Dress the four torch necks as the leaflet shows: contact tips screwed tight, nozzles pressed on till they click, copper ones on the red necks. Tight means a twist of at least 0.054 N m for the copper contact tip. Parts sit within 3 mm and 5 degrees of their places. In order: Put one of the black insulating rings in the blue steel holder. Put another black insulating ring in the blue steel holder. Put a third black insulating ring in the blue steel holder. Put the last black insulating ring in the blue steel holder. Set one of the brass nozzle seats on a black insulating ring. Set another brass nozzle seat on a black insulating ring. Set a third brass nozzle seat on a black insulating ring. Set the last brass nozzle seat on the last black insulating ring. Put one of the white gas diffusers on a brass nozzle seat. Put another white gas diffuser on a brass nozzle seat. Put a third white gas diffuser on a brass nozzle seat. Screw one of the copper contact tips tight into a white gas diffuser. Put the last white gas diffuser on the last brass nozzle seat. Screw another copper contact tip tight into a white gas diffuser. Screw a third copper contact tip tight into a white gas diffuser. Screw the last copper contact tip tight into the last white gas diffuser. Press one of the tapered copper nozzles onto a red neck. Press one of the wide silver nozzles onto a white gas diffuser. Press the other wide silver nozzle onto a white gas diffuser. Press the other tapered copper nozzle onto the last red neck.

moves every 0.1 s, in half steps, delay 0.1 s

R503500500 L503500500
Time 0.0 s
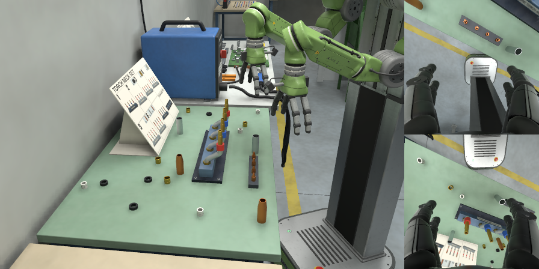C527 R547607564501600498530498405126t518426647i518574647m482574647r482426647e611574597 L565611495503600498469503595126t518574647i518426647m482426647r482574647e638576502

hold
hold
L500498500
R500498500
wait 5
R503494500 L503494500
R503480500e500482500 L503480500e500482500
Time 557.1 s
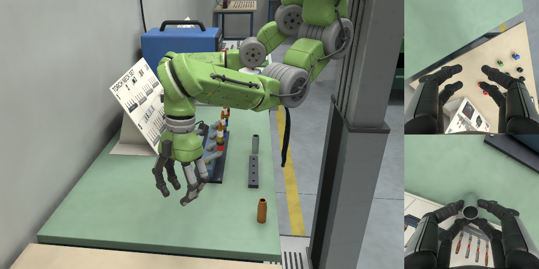C527 R469650574501600498531498405020t518481646i518517646m482504646r482493646e545577568 L485610407491599494580503440034t518525647i518475646m482475646r482525646e549569453

R501480502
R500474500
R500470500
R500462500
R503456500
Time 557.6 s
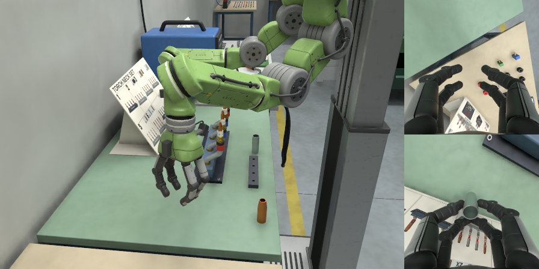C527 R469643574501600498531498405020t518481646i518517646m482504646r482493646e546576568 L485610407491599494580503440034t518525647i518475646m482475646r482525646e549569453

R501446502
R501438502500498500500
R503432500
R504430499502496499500
R504432499500496497500
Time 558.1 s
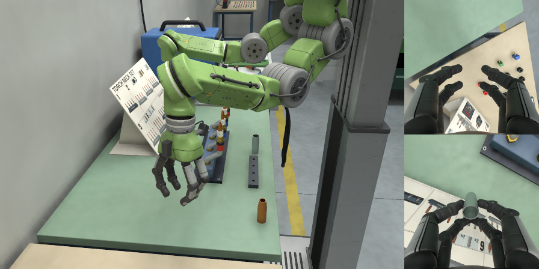C527 R469626574500600499533499406020t518481646i518517646m482504646r482493646e546572568 L485610407491599494580503440034t518525647i518475646m482475646r482525646e549569453

R506432498499496498500
R509434496499494498500
R511434492
R520440486502494499500
R528444478502494499500
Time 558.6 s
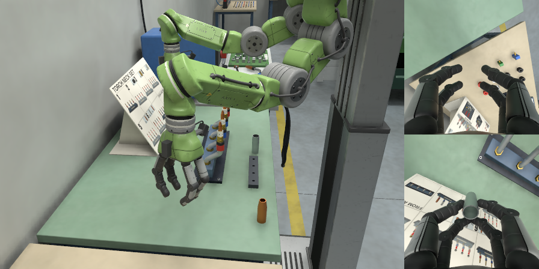C527 R472609572500600499537499407020t518481646i518517646m482504646r482493646e547566567 L485610407491599494580503440034t518525647i518475646m482475646r482525646e549569453

R537452472499494498500
R542458469499494498500e529470489
R546466465499494498500e538466488 Le497506500
R550474463499494498500e544470489
R553484461500494497500e544482489
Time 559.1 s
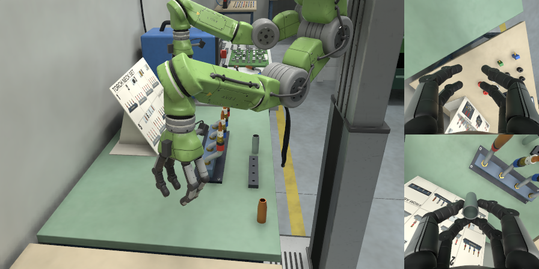C527 R483598563500600498542498409020t518481646i518517646m482504646r482493646e557559564 L485610407491599494580503440034t518525647i518475646m482475646r482525646e549570453

R552488459e542490490
R551494457499496498500e540500491
R550498456499496498500e538506495
R551500457499496498500
R553498461499496498500
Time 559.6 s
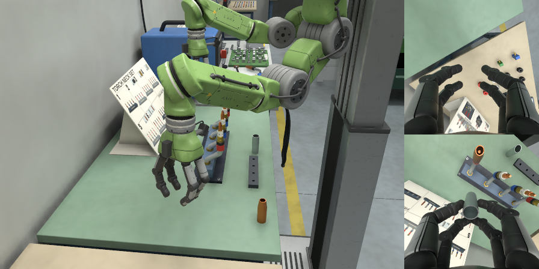C527 R497596551501600499545499411020t518481646i518517646m482504646r482493646e569559563 L485610406491599494580503440034t518525647i518475646m482475646r482525646e549570453

R553498461
R551500462499498498500
R545500466
R540500470
R533502474
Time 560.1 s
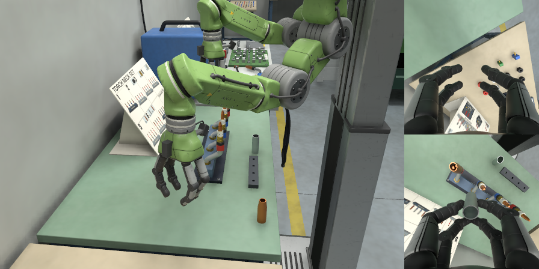C527 R509596542501600499547498412020t518481646i518517646m482504646r482493646e579560564 L485610406491599494580503440034t518525647i518475646m482475646r482525646e549570453

R527504479
R520506486
R511508492
R508508497
R506506498
